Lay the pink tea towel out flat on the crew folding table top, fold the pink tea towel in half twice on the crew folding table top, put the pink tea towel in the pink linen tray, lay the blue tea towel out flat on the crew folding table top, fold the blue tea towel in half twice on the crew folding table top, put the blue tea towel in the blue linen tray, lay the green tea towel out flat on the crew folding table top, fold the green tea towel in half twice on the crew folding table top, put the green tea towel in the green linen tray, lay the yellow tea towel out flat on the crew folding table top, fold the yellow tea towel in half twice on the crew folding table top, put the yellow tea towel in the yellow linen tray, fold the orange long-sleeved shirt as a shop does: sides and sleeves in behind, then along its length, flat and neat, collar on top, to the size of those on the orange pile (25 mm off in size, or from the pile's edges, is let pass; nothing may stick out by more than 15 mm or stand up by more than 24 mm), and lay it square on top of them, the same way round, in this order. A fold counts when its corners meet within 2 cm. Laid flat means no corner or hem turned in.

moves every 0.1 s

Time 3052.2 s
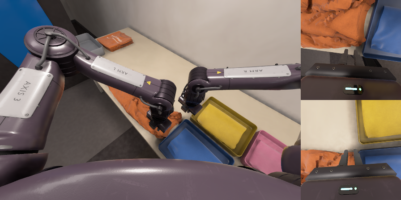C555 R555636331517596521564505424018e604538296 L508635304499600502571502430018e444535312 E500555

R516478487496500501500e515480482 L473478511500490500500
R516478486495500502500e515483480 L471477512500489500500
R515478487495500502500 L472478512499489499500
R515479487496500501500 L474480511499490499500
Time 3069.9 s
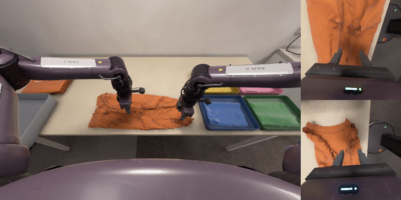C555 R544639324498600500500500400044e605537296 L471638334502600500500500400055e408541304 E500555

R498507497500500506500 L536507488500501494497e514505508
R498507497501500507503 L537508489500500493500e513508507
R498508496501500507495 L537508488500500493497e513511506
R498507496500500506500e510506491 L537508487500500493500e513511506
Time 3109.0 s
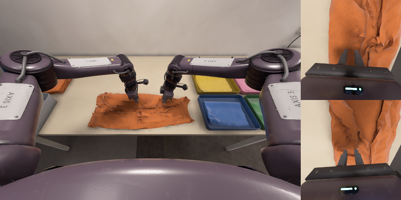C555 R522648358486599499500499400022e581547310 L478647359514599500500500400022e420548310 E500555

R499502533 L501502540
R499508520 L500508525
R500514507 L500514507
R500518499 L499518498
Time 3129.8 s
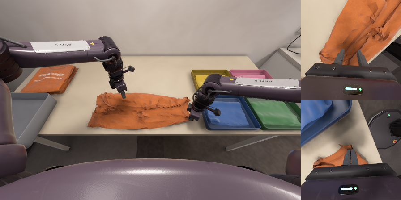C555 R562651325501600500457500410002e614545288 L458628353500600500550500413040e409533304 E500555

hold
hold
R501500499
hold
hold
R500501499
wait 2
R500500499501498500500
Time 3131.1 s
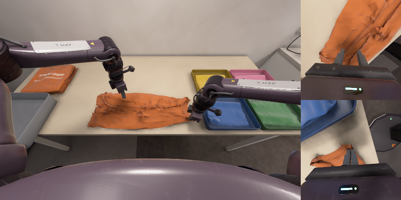C555 R562651324500600502466502406002e615545286 L458628353500600500550500413040e409533304 E500555

R501502494505485499500
R500502493505484498500
R500503492504484498500
R500503492504484499500e508506489
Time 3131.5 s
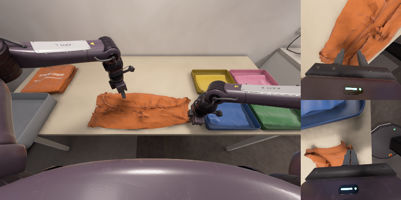C555 R562652321501599511492511401002e618546283 L458628353500600500550500413040e409533304 E500555

R500504493505484500500e511508486
R500505492506485500500
R499505492506485500500
R499506492505484500500
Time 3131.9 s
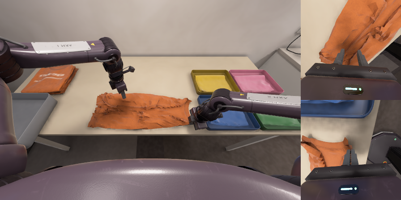C555 R562654318498598518516519403002e622549277 L458628353500600500550500413040e409534304 E500555

R499506493505484500500e510508482
R499506493505485501500
R500505493505487501500
R500504494504491500500
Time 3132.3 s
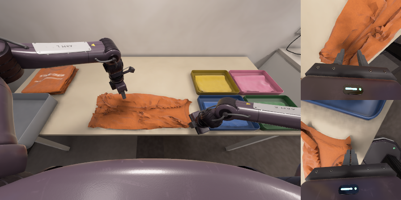C555 R562657316492597524537526410002e625552269 L458629353500600500550500413040e409534304 E500555

R499503496502495500500
R499501498501497500500
hold
hold
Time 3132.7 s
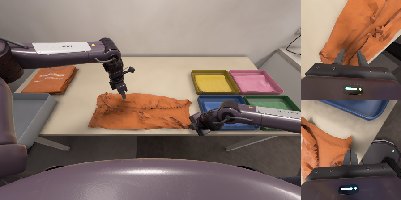C555 R562658315491596526541527413002e626552267 L458629353500600500550500413040e409534304 E500555

R500501499
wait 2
R499502499
R499503499
R500504499
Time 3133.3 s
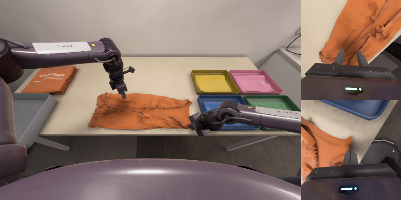C555 R562658315491596526541527413002e626553267 L458629353500600500550500413040e409534304 E500555

R500504499e501505498
R500503498e501506497
hold
hold
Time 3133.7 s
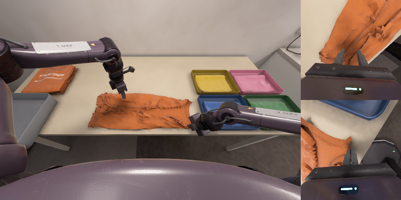C555 R562659315491596526541528413002e626554266 L458628353500600500550500413040e409534304 E500555

R500501499
hold
R500501499500500500514
R500501499500500500508
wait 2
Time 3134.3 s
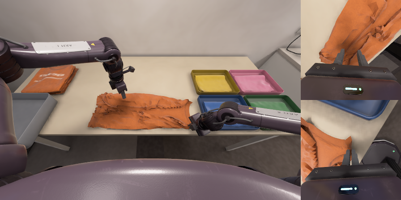C555 R562659315491596526541527413012e626554266 L458628353500600500550500413040e409534304 E500555

hold
hold
R499500499500500500510
hold
hold
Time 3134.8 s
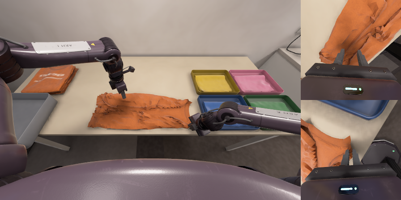C555 R562659315491596526541527413010e626554266 L458628353500600500550500413040e409534304 E500555

R500501500
hold
hold
hold
R500499499
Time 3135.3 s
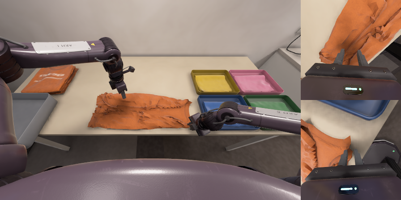C555 R562659315491596526541527413020e626554266 L458628353500600500550500413040e409534304 E500555

R500496499
R501492498
R503488497
R503485498499500500500
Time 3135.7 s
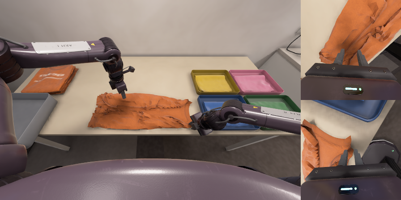C555 R563654314491596526541527413020e627553264 L458628353500600500550500413040e409534304 E500555

R503483500497499499505
R505480503493496498500
R505477506490494497511
R506475508488494495500
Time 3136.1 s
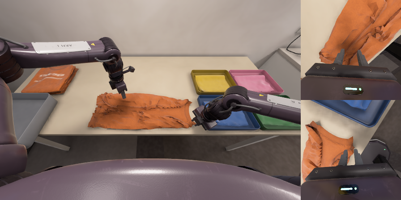C555 R565645316493599514547516413024e627550266 L458628353500600500550500413040e409534304 E500555

R507474508486493495516
R507474508486493495500
R505477507488494496500e485482526
R503483505491495497500e487482521
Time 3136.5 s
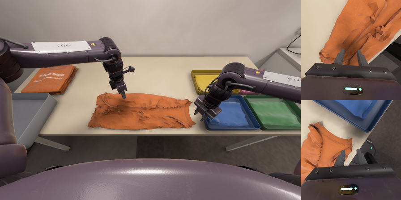C555 R568634320499600495556497417036e622544276 L458628353500600500550500413040e409534304 E500555

R502490503494497498500e490487514
R501497500
hold
hold
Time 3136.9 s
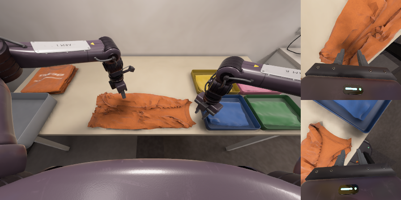C555 R568632320500600491557493418036e619540279 L458628353500600500550500413040e409533304 E500555

hold
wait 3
R499501500
hold
hold
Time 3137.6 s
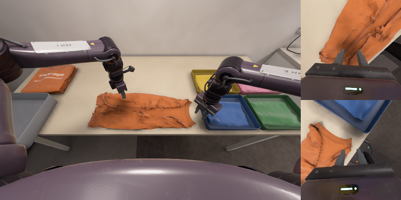C555 R568632321500600491557493418036e619540280 L458628353500600500550500413040e409533304 E500555

hold
R499501499501500499500 L503501495
R497501499501499498504e498495504 L507501490500499500500
R495502499502499498500e495494506 L514502481500498500500
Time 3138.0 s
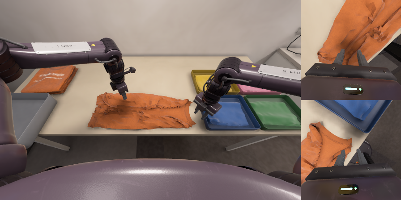C555 R567632321502600492558493419036e619540280 L460628350499600500551500414040e409534304 E500555

R492502500504499497500 L522503474501498500500
R491502500505498496500 L526504469501498500500
R490501500505498496500 L527503466500497500500
R490502500505499496500 L528504466499497500500e512494505
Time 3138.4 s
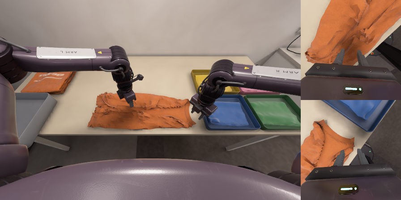C555 R564633321506600499559495420040e616538284 L471629338499600500554501416040e410535305 E500555

R490501500505499496500e489493512 L528504467500497500503e516489506
R491501500505498495500 L528504467500497500500e516495506
R490502500505498495504 L528505467500497499500e517502507
R490503500505498496500 L528504467500498499500
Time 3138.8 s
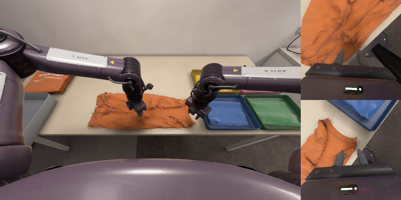C555 R559633321514599507561497421040e611536289 L485631322500600501558501419042e418533308 E500555

R490502501505499496500 L527503468500498500503
R491503500504499496500e484495514 L527504467499497500495
R490502500504498496500e482492515 L528505466499497500500
R490502500505498496500e481492514 L528504466500497500500
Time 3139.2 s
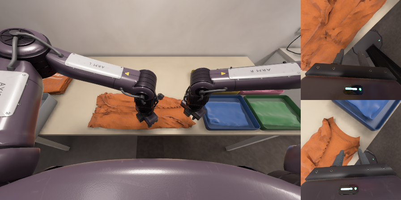C555 R556634322519597513562498422044e605535295 L495633310499600500561500421043e428536311 E500555

R490502500505498496500e480492514 L527504467500497500505
R491501500505498496500e480492513 L527504469500498499500e532496503
R491500499504499496500e480492512 L524503472500498499500e532491501
R493501499503499497500e483493509 L516503480
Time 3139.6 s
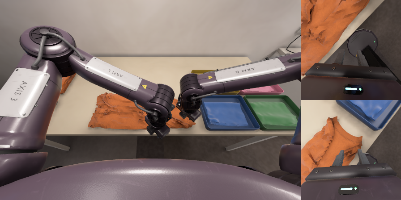C555 R552635322525595520564500423044e596532301 L507634297500600500564500423038e442536313 E500555

R496501500502500498500e488493505 L510502488500499500500
R498501500501500499500e494495502 L504501495
hold
hold
hold
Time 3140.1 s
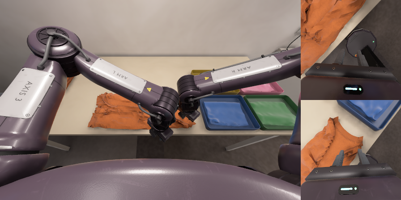C555 R551635323526594522565500424044e593529302 L510634294500600500565500424038e446536313 E500555

hold
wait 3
Le503488498
Le507478495
Le509475493
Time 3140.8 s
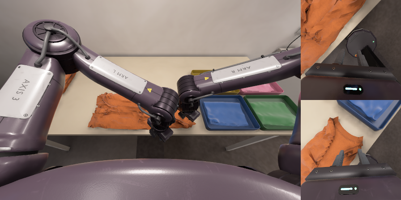C555 R551635322526594522565500424044e593530302 L510634294499600500565500424038e448531312 E500555

Le508479493
hold
hold
L499501499
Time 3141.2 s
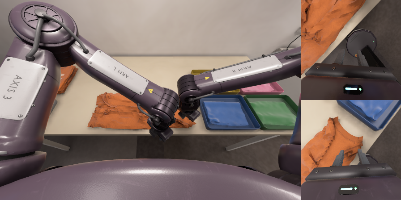C555 R551635323526594522565500424044e593529302 L510634294499600500565500424038e450526310 E500555

hold
hold
B500498502
B499494506
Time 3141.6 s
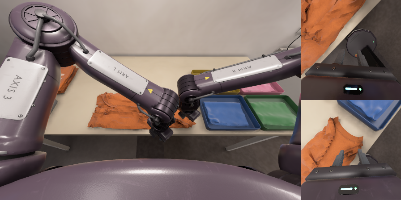C555 R551635323526594522565500424044e593529302 L510634294500600500565500424038e450526311 E500555

B499487513
B499480520
B498473527
B498467533
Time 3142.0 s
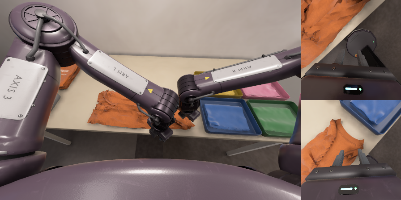C555 R551635323526594522565500424044e592529302 L510634294500600500565500424038e449526312 E500555

B498461539
B498456545
B498451550
B498447554
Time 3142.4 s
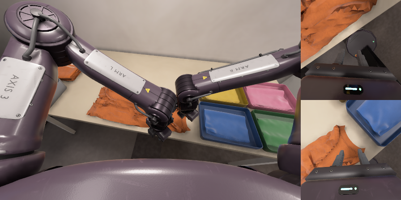C555 R548635322526594522565500424044e587529301 L507634294499600500565500424038e444525311 E500555

B498445557
B498442560
B498439561
B498437563
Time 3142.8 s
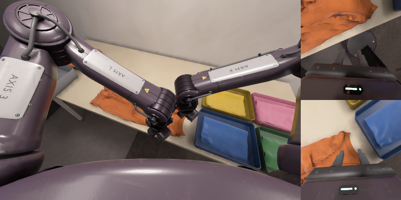C555 R548634323526594522565500424044e587529302 L507634294500600500565500424038e444525312 E500555

B498437563
B498438563
B498439562
B499441560
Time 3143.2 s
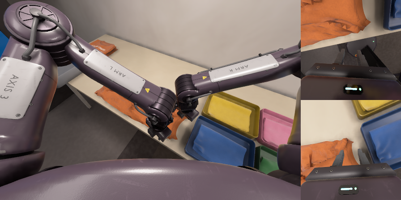C555 R549634324526594523565500424044e588529303 L508634295500600500565501424038e445525314 E500555

B499443558
B498447554
B498451550
B498456545
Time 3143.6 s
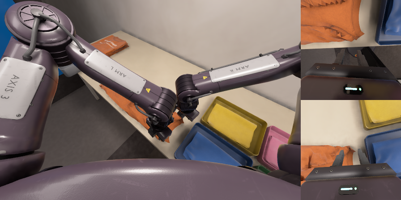C555 R549635323526594522565500424044e589529302 L508634294500600500565500424038e446525311 E500555

B498462540
B498467534
B498473527
B498479520
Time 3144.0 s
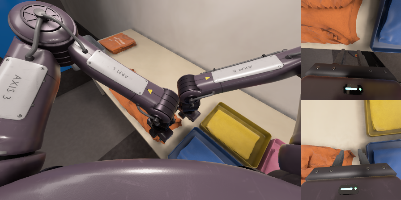C555 R550634322526594522565500424044e591528301 L509634293499600500565500424038e448525311 E500555

B499486514
B500493507
hold
hold
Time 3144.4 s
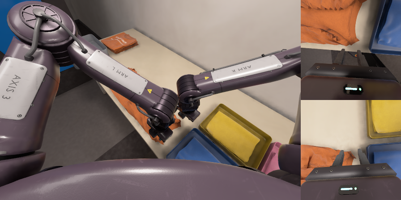C555 R550634322526594522565500424044e592528302 L509634293500600500565500424038e449525310 E500555

hold
hold
hold
hold
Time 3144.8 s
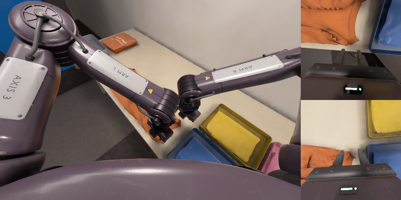C555 R551634322526594522565500424044e593528302 L510634293499600500565500424038e449525310 E500555

hold
hold
hold
L499500499
R498502499500499501500 L499502499501502500500
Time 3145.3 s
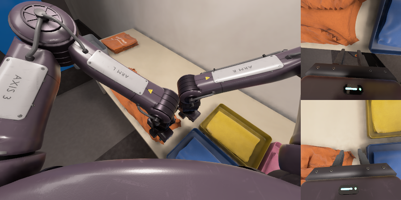C555 R551634322526594522565500424044e593528302 L510634293499600500565500424038e450525310 E500555

R496506499501497501504 L498506498502504501504
R494512499502493503500 L495514498503508502500
R490516500502490504500 L493520498504512502500
R490519500502489505500 L493523498504513502500
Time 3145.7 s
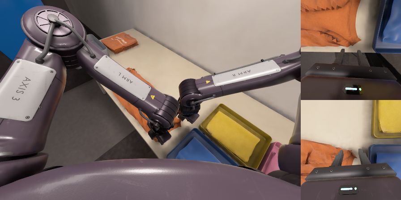C555 R549639322521594526570503429048e594532302 L509638293498600504557504418039e454527310 E500555

R490518500503490505500e511517497 L494522498504513502500
R493513499502493504500e511517496 L496516498503510502500
R495507499501496502500e509513496 L498509498502506501500e504509501
R497503499501498501500
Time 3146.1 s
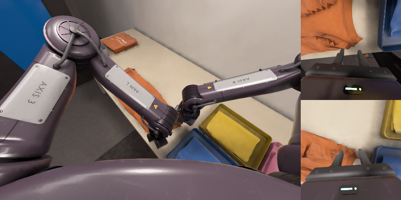C555 R545646322512595530578510439048e598538300 L507647293496599509542510410042e458531310 E500555

R498500499501499500503 L498500499501500500503
R499499499
L499500499500500500500
hold
